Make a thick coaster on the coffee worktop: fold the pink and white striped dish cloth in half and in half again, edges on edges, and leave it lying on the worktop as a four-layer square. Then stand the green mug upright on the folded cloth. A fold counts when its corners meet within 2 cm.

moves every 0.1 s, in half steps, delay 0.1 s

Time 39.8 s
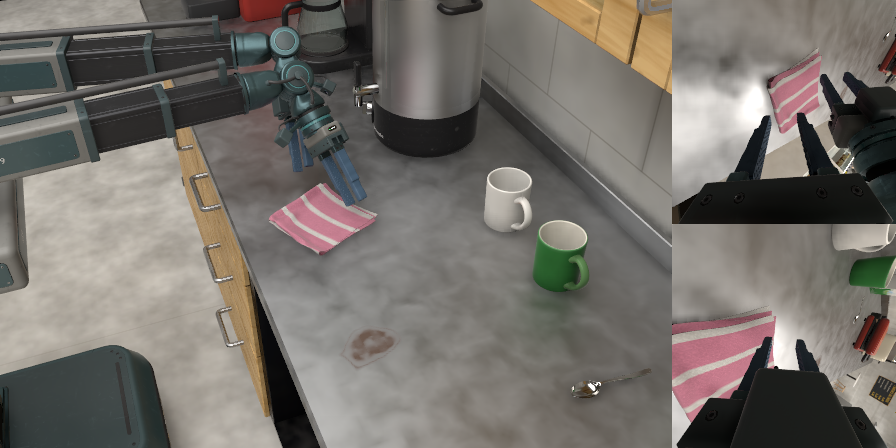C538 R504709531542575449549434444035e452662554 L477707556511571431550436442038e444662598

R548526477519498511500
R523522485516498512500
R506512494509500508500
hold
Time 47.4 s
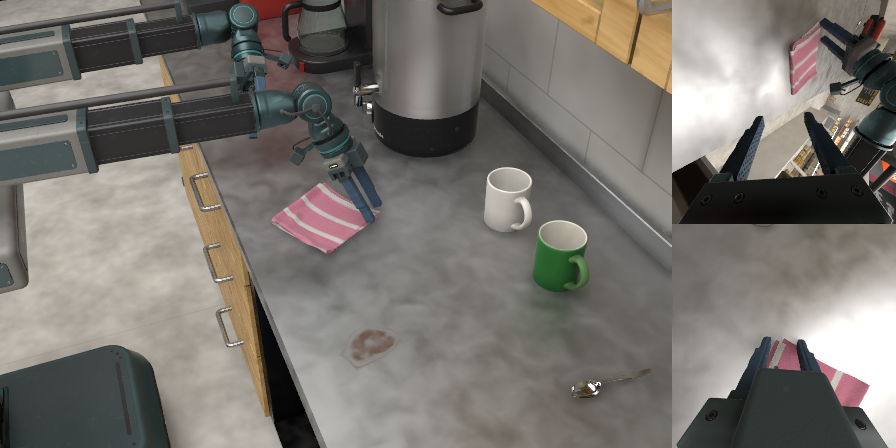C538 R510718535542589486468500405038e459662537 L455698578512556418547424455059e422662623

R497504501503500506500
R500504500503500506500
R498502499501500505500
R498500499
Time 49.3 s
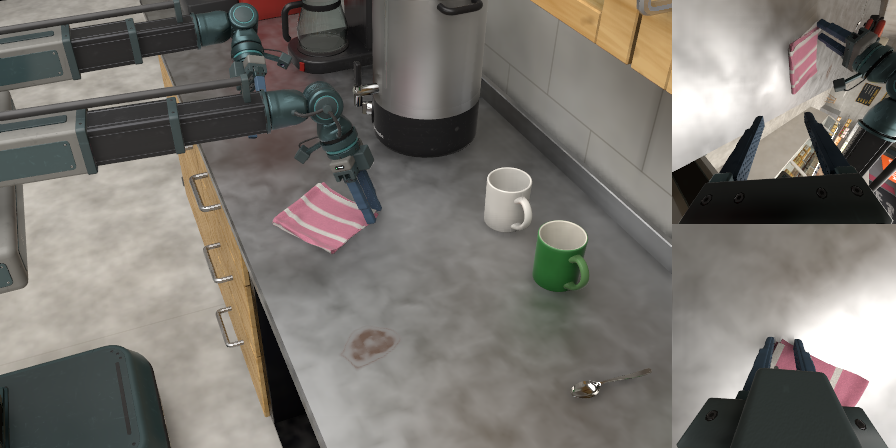C538 R510720536535593487468499405029e464662537 L455697578512556418547424455059e422662623

R502498508
R501498510
R501498510
R500498507
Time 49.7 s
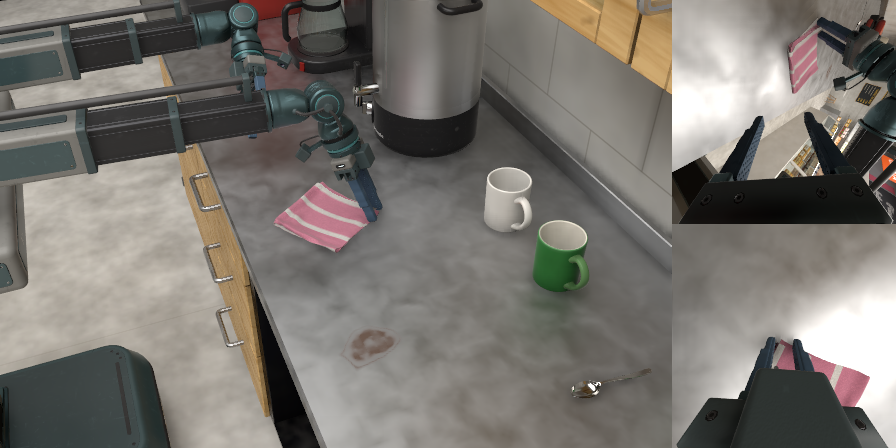C538 R510720537535593488468500405026e464662537 L455697578512556418547424455059e422662623

R500498507
R500498507500500500503
hold
hold
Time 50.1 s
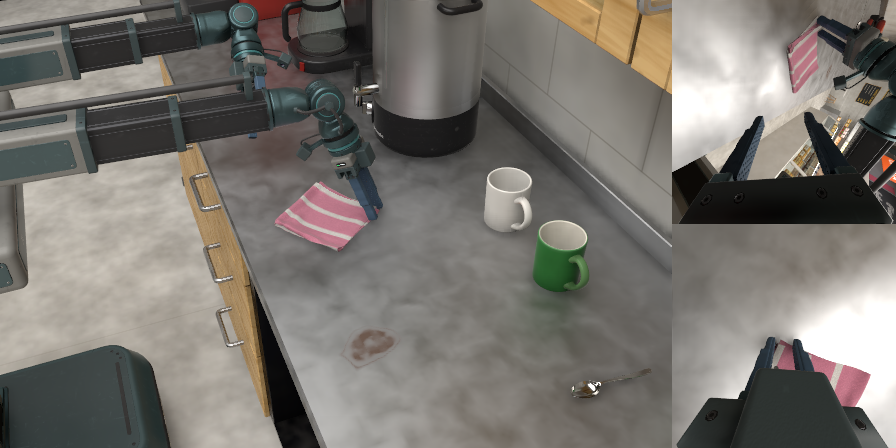C538 R511720538535593487468499405029e465662539 L455697578512556418547424455059e422662623

R499498502503500499497
hold
hold
R499498502500500500508
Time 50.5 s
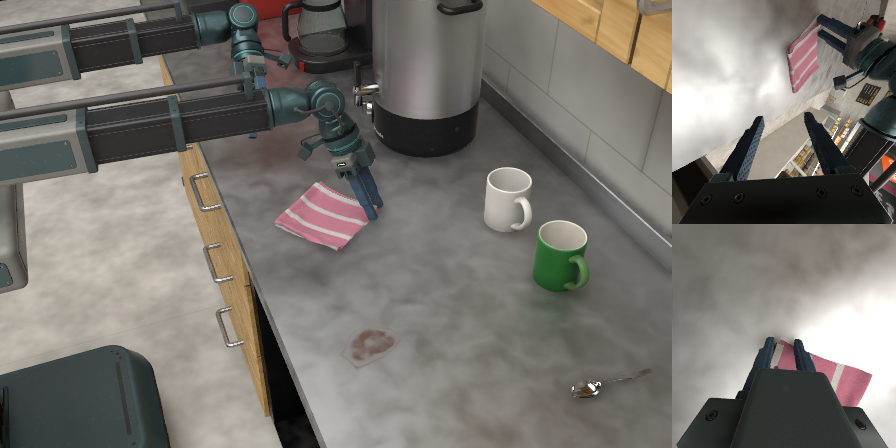C538 R511720538535593488468500405029e465662539 L455697578512556418547424455059e422662623

hold
hold
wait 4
R499496502501500498500
R499494502500500496500
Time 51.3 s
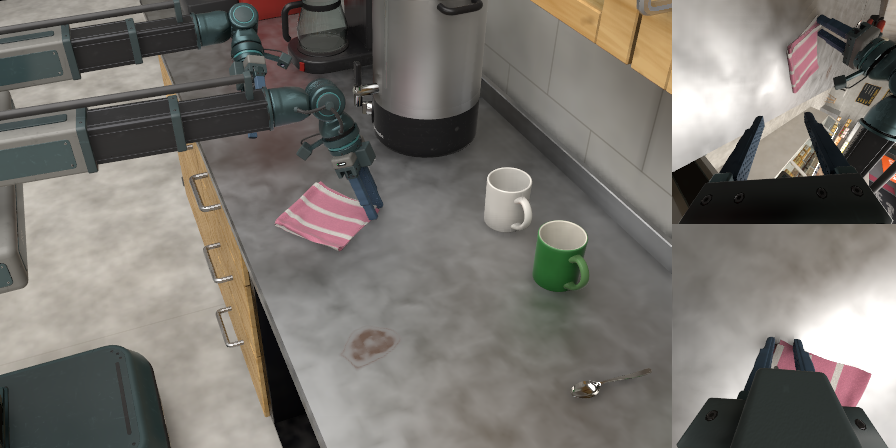C538 R511720538535593487468499405027e464662539 L455697578512556418547424455059e422662623

R500490500498500492500
R498486499497498489506
R498486503497486489500
R498488508498474492500
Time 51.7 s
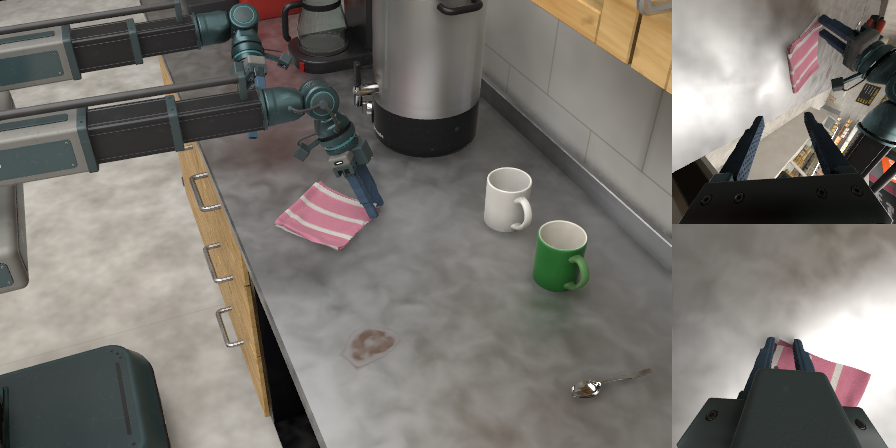C538 R511719539542590487472500404030e461662539 L455698578512556418547424455059e422662623

R499492509499466495500
R500494507498464499500
R500496507498468499500
R498498508497472501500
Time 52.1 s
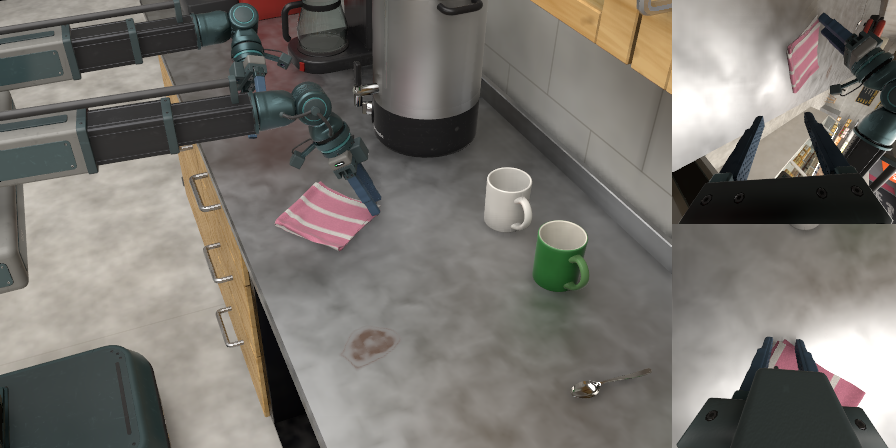C538 R511718540545589496493499400033e459662536 L455698578512556418547424455059e422662623

R497498505499480502500
R499498502499488502500
R500498500499494502500
hold
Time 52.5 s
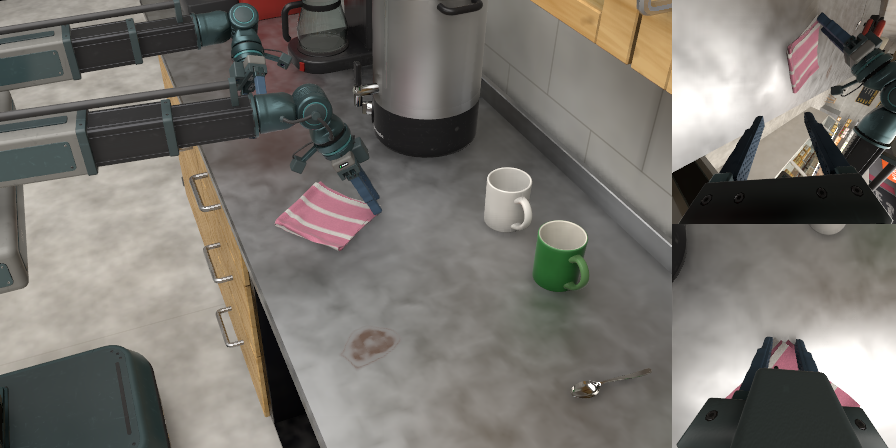C538 R511718541545590501506498400033e459662534 L455698578512556418547424455059e422662623

hold
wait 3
R496498500501500503500
R496502500500500504500
R497502498500500507500
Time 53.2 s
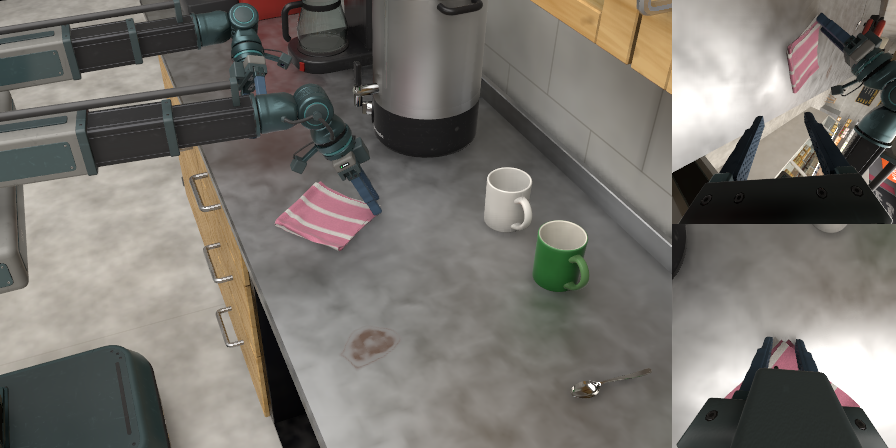C538 R511719541543590501507498400033e460662534 L455698578512556418547424455059e422662623

R498502499500500507500
R498502499499500506500
R498500499500500504500
R498500499500500504500
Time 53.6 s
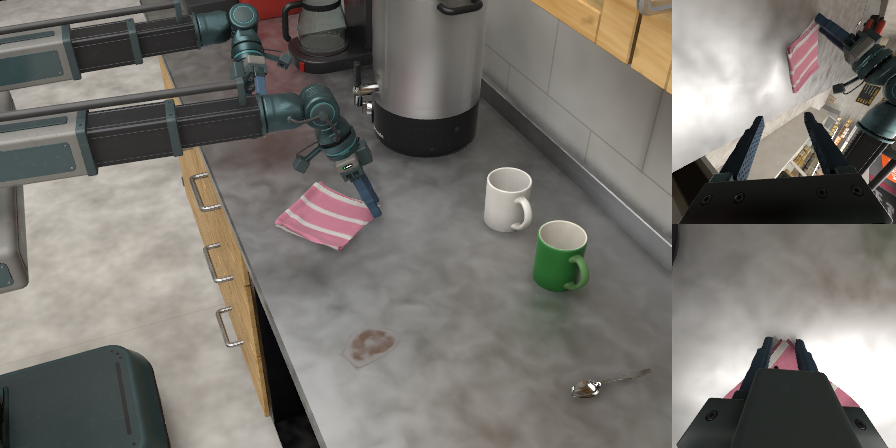C538 R511720541539592501507498400033e462662534 L455698578512556418547424455059e422662623

hold
R499498502499500502500
R499500502500500504500
hold
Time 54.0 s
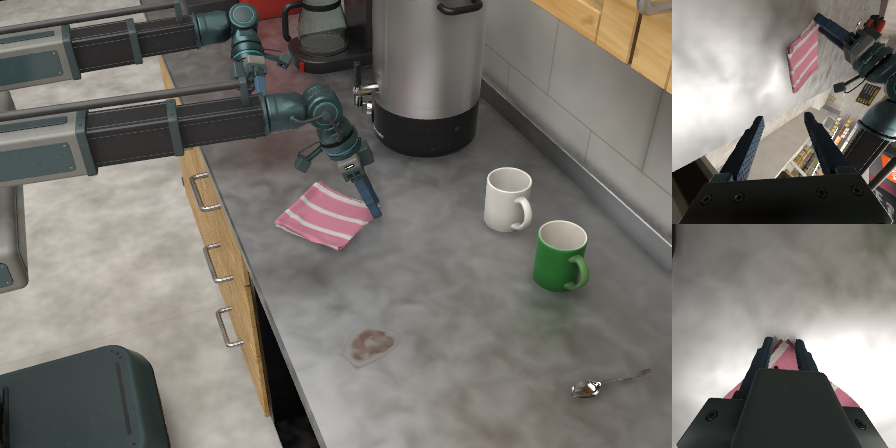C538 R511721541536593501507498400033e464662534 L455697578512556418547424455059e422662623

R498496499500500500500
R498498499
hold
hold
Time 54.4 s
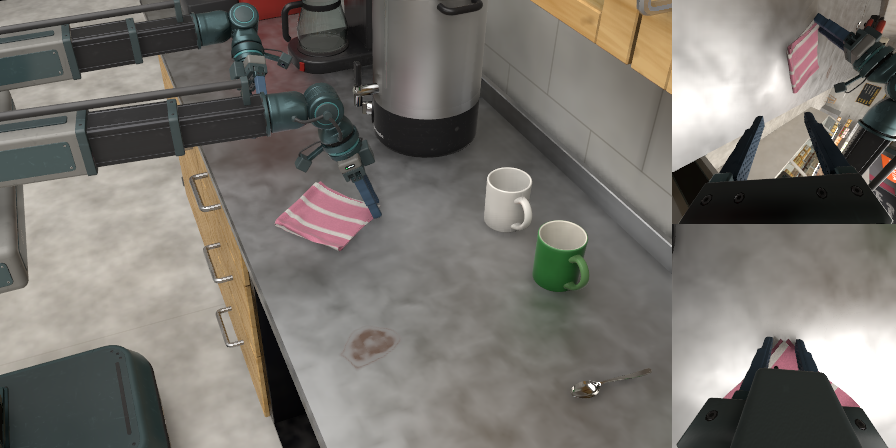C538 R511721541536593501507498400033e464662534 L455697578512556418547424455059e422662623

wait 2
R499500502499500502494
R498500503500500504500
R498500503
R499500506500500500490
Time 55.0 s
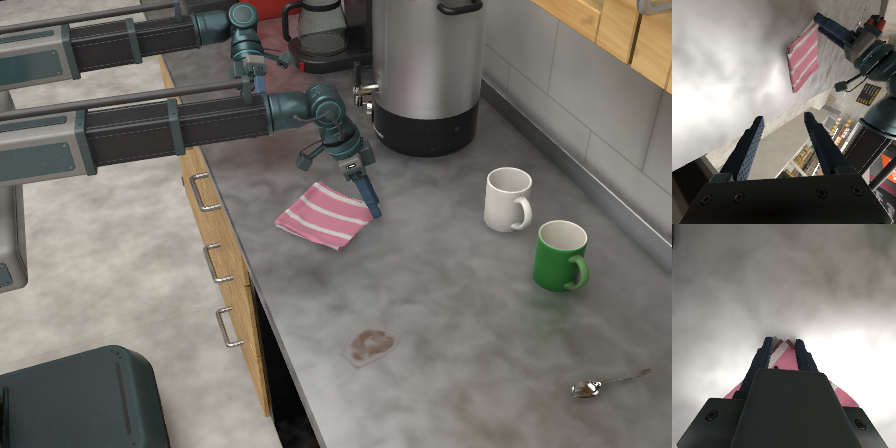C538 R511721541535594501507499400027e465662534 L455697578512556418547424455059e422662623

R500500504500500500492
R499500506
R499500506500500500503
R499500506
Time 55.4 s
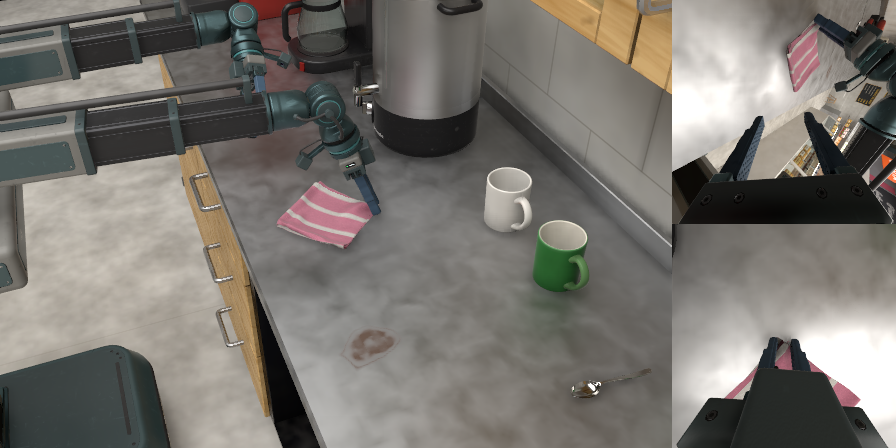C538 R511721542535594501507498400019e465662535 L455697578512556418547424455059e422662623

R499500506
R499500506
R499500506
R499500506
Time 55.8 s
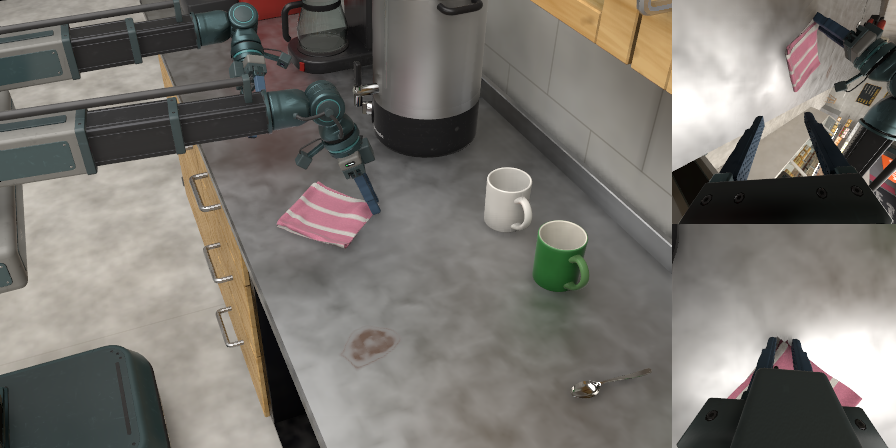C538 R511721543535594501507498400022e465662536 L455697578512556418547424455059e422662623

hold
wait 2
R501498503501500498500
R501496503500500496500
R499492502501500491500
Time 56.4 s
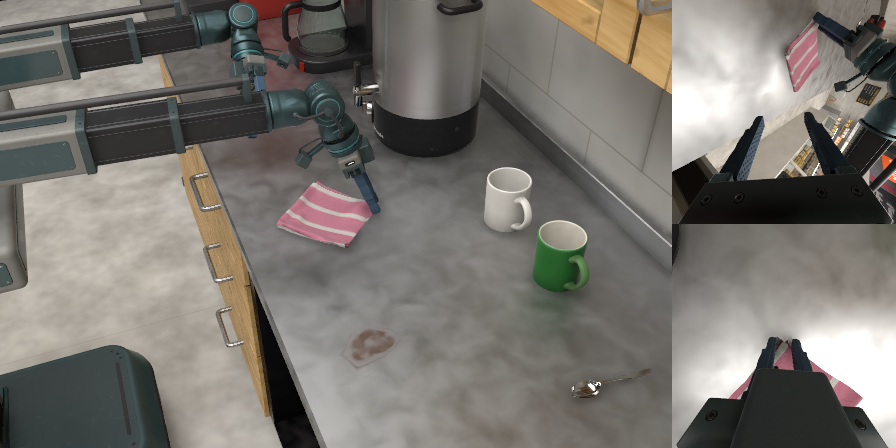C538 R511721543535594501507498400023e464662536 L455697578512556418547424455059e422662623

R499486502501500487500
R503480499499500481500
R507476500500500479500
R512476500499500481500
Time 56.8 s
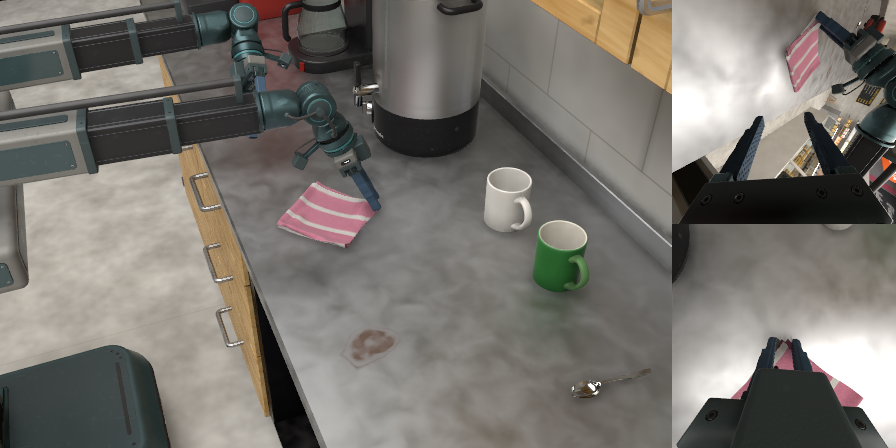C538 R511719544543590501506498400023e460662536 L455698578512556418547424455059e422662623

R512478500498500483500
R509486501500500488500
hold
hold
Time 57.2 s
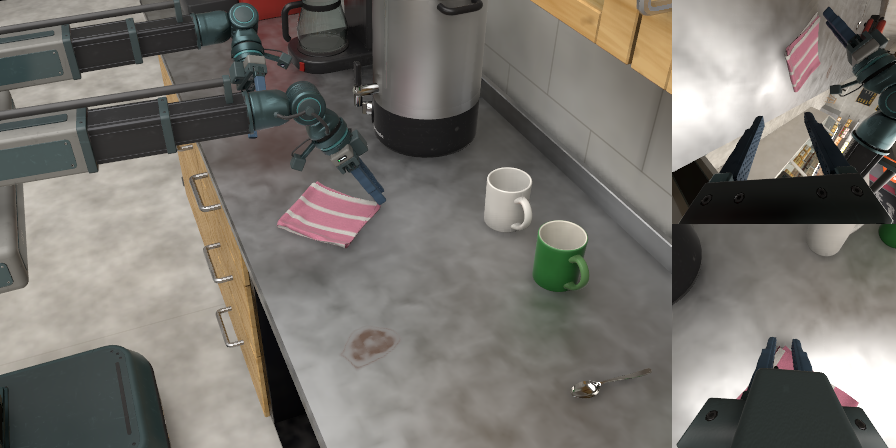C538 R514715544553585501506497400023e456662536 L455697578512556418547424455059e422662622

hold
R497496501
R497490501e498494499 L498490499e502494501
R498480499e500486500 L498480499e502486501
R498478499e501482498 L497478501e502482501
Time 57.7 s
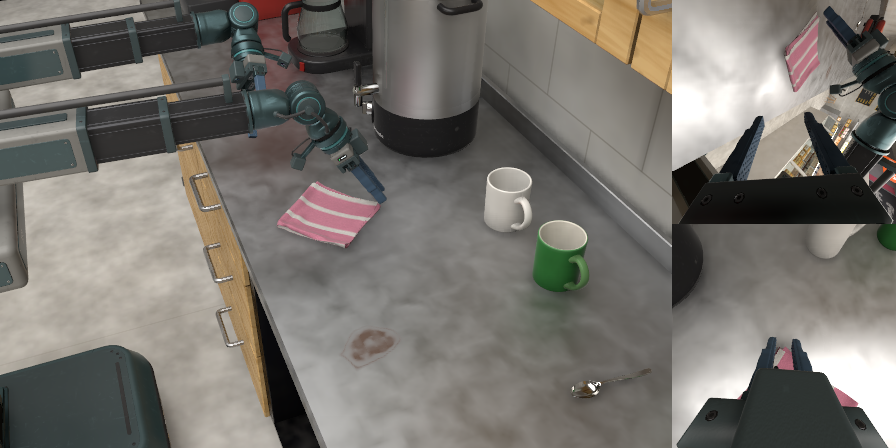C538 R514714544554584501506497400023e456660536 L455696578512556418547424455059e422660622

hold
hold
hold
L498496499
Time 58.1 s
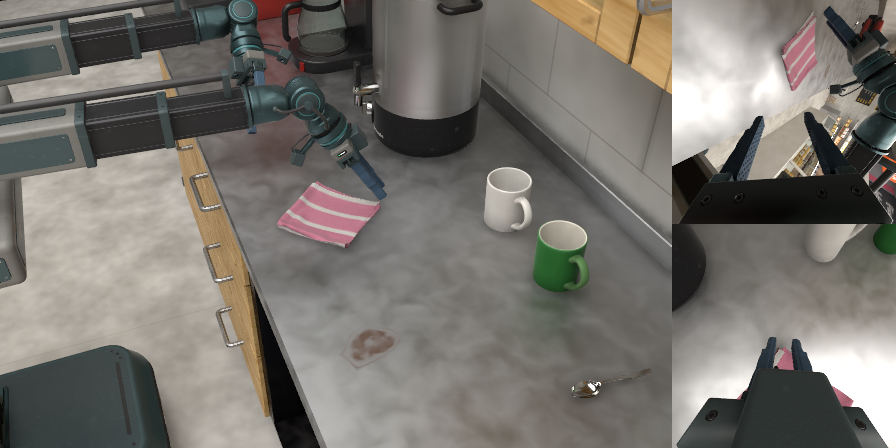C538 R514712544554584501506497400023e456659536 L455695578512556418547424455059e422659623

hold
R501492498499500497503
R509480493501504487500
R520462486502508473508
R532442477502510462500
R544424468502512453512
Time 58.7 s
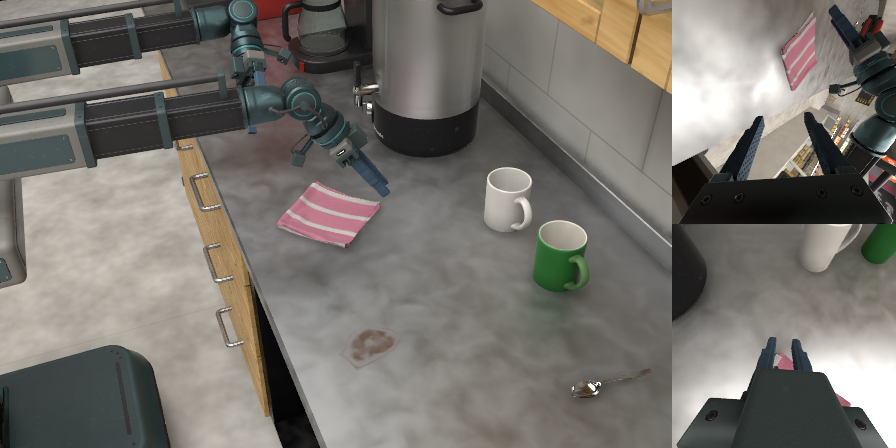C538 R517707541564577499502497400024e452659535 L455695578512556418547424455059e422659623

R556416461503510451500
R567424453504508458500
R579450444504506474500
R587478442
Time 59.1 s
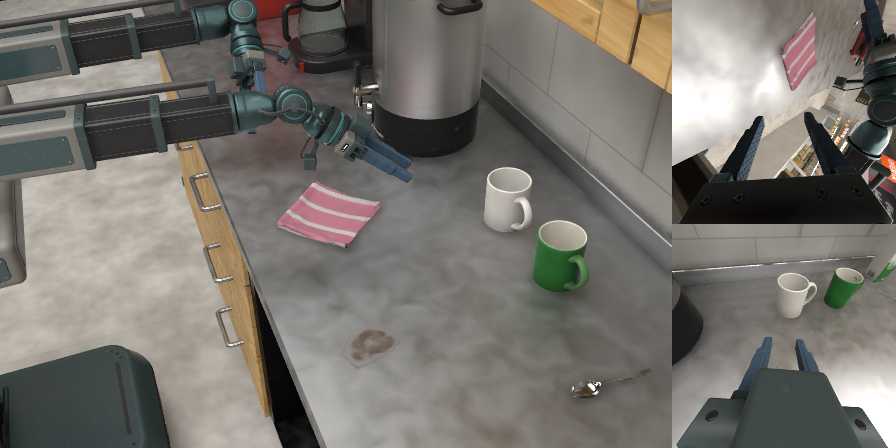C538 R528694534583555496495500400035e451659531 L455695578512556418547424455059e422659623

R591492440
R589494439
R587496440
R587496440
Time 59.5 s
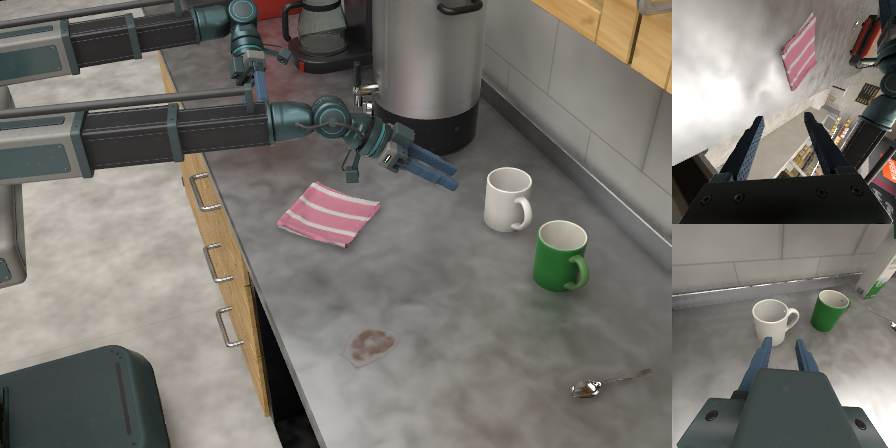C538 R550692520586552495494501400035e474659518 L455695578512556418547424455059e422659623

R587498440
R588498441499500502500
R588498441
R582498444
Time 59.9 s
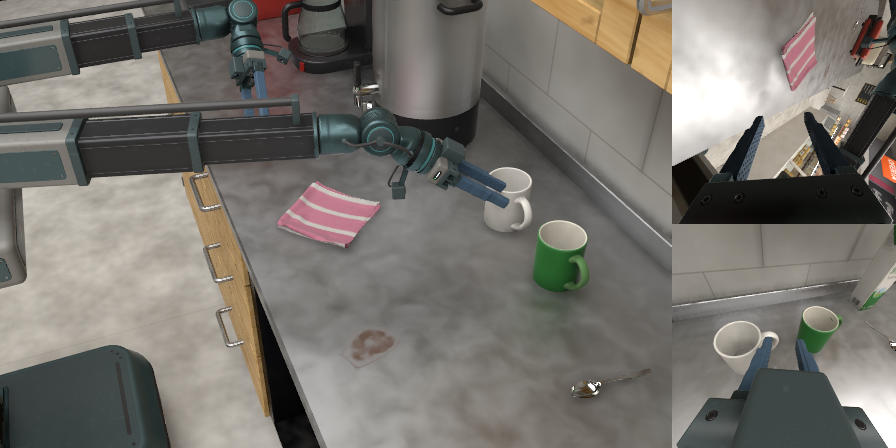C538 R569693507585552495494500400035e493659507 L455695578512556418547424455059e422659623

R563498456
R542496469500500500500
R520496486500500500500
hold
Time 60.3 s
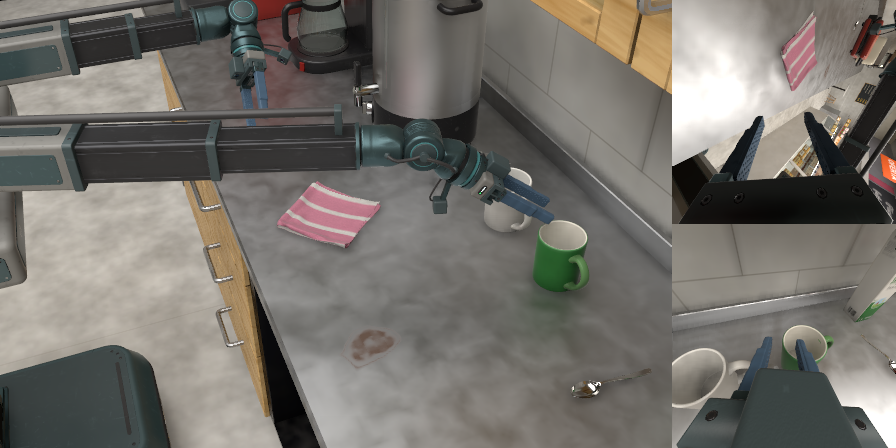C538 R582693499585553495494500400035e503659501 L455695578512556418547424455059e422659623

R497494501
hold
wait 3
R495494501
hold
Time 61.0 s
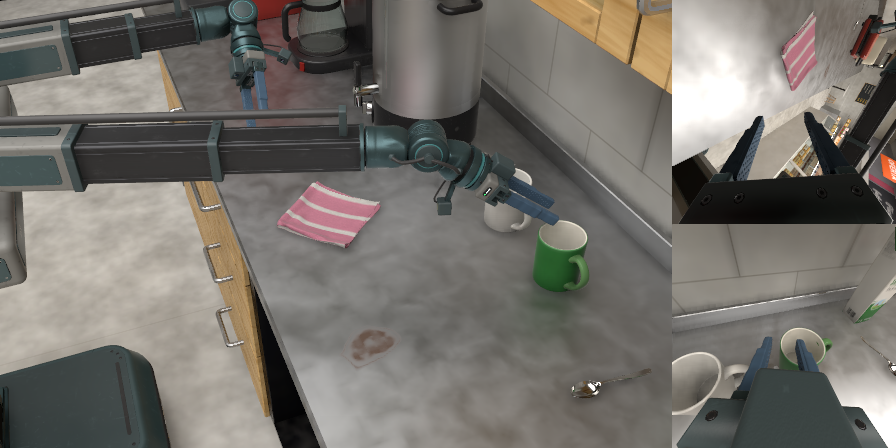C538 R582693499585553495494500400035e504659501 L455695578512556418547424455059e422659623

hold
hold
R509506501500500507500
R521520500501500514500
R528534500501500522500
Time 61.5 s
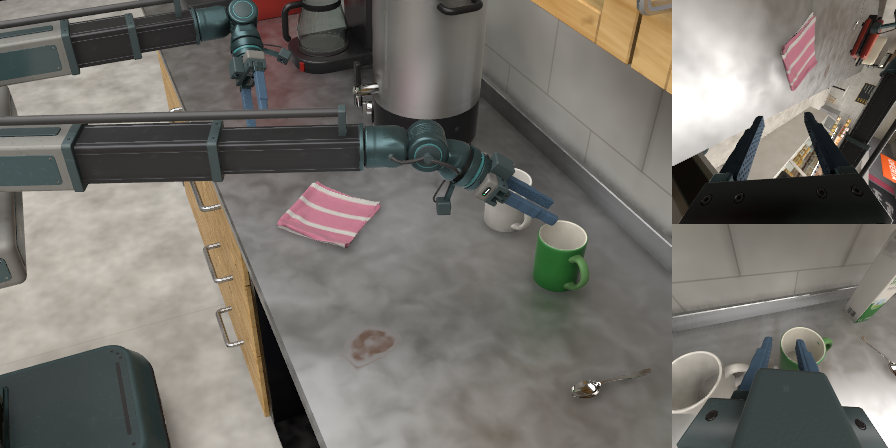C538 R583694499584554495494500400035e505659501 L455695578512556418547424455059e422659623

R528540500501500526500
R522534499501500522500
R513522498502500517500
R503508499
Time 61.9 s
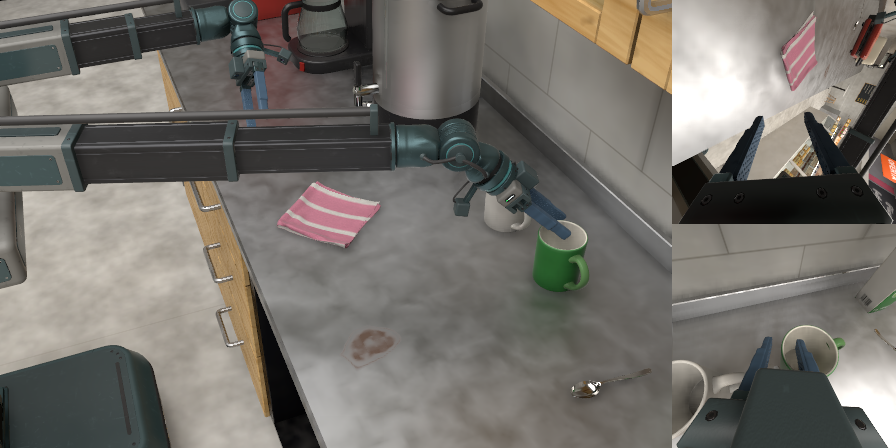C538 R589702499574567496494500400035e517659501 L455695578512556418547424455059e422659623

hold
hold
hold
R500496500500500500466
hold
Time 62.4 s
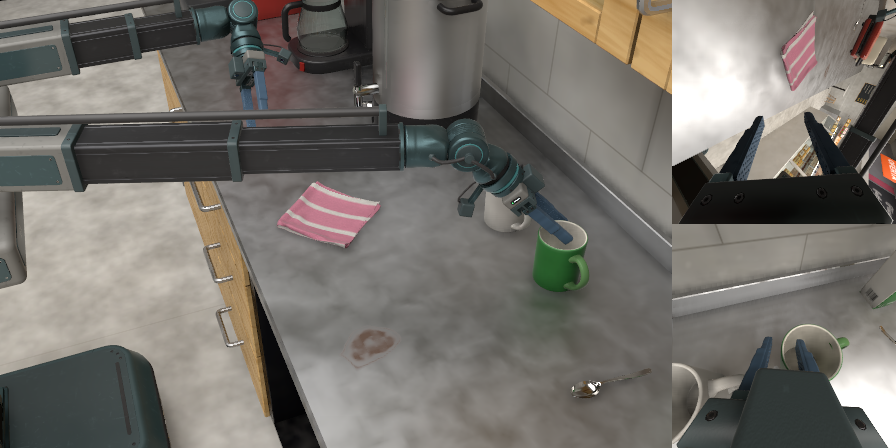C538 R589704499571570496494500400035e519659501 L455695578512556418547424455059e422659623

hold
R496494500
hold
hold
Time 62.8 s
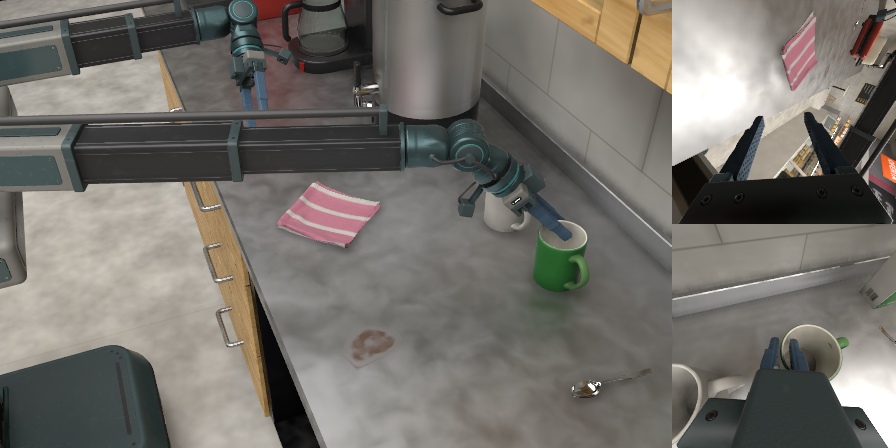C538 R589704499571570496494500400011e519659500 L455695578512556418547424455059e422659623

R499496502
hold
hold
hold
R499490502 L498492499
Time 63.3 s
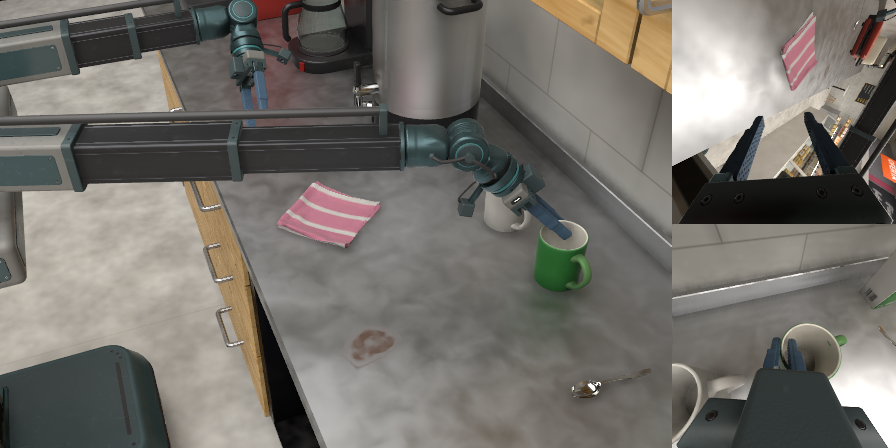C538 R589704499571570495494500400011e519659501 L455695578512556418547424455059e422659623

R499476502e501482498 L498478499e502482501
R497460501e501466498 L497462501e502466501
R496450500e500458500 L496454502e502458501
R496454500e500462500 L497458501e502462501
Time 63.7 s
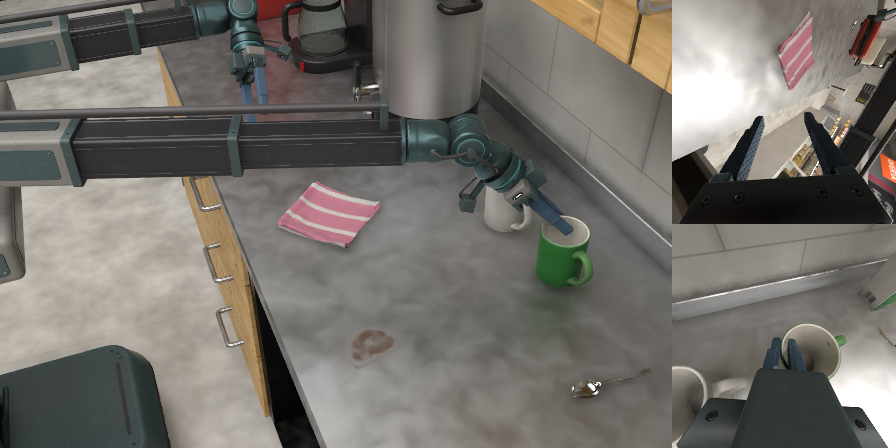C538 R589699499571570496494501400012e519653500 L455690578512556418547424455059e422653623

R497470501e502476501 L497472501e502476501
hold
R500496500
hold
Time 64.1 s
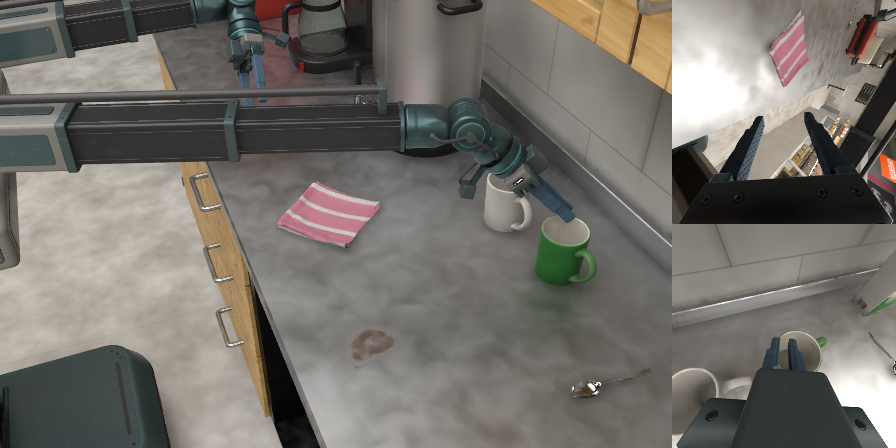C538 R589694499571570496494501400008e519650501 L455686578512556418547424455059e422650623

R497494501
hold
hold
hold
